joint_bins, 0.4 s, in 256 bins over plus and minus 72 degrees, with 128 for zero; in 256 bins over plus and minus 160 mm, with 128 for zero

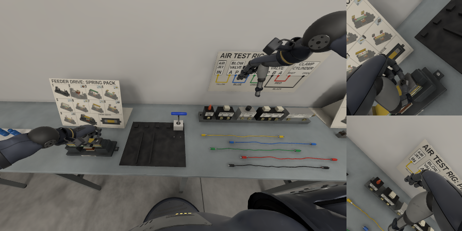R joints 2 111 11 117 95 -60 34, 468 -380 357, 0 0 -100, 100 0 0, 96, tips 15 -12 123, 21 106 124, 4 106 125, -13 107 122, -28 104 102. L joints 81 77 -103 113 62 -36 27, 492 321 90, -1 0 -100, -93 38 1, 5, tips 18 -33 106, 18 -60 108, 7 -45 63, -10 -42 56, -22 -41 51. Torso joints 768. Base. Camera 128 -14 621, 65 -12 -75, -18 -98 0

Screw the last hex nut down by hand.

127 128 128 128 128 128 128 255 128 128 128 128 128 128 128 128 128 128 128 128 128 128 128 129 124 129 111 194 126 31 0 128 128 128 128 128 128 128 128 128 128 128 128 128 128 128 128 128 128 128
